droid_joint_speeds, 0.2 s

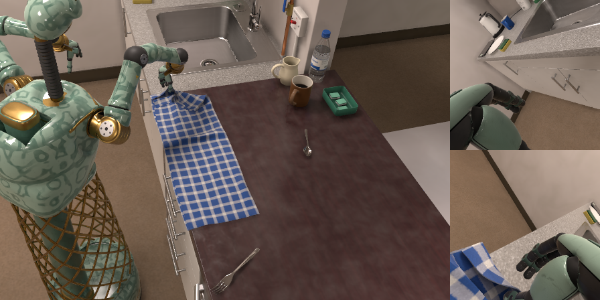R joints 135 -10 -14 79 -122 57 83, 468 -113 29, -4 -7 -100, 46 88 -8, 27, tips 13 19 104, 18 59 105, 3 59 105. L joints 155 56 59 139 94 86 -87, 329 194 105, 0 0 -100, -94 -34 0, 81, tips 13 10 103, 18 -89 104, 3 -89 105. Torso joints 683. Camera -709 -927 1173, 63 30 -72, 48 -88 5

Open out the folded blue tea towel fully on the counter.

[0.15, 0.08, -0.20, -0.19, 0.01, 0.19, 0.36, 0.65, 0.000, 0.000, 0.000, 0.000, 0.000, 0.000, 0.000, 0.000, 0.000, 0.00, -0.01, 0.00, 0.00, 0.01, 0.00, 0.01, 0.00, 0.000, 0.000, 0.000, 0.000, 0.000, 0.000, 0.000, 0.000, 0.000, 0.000]
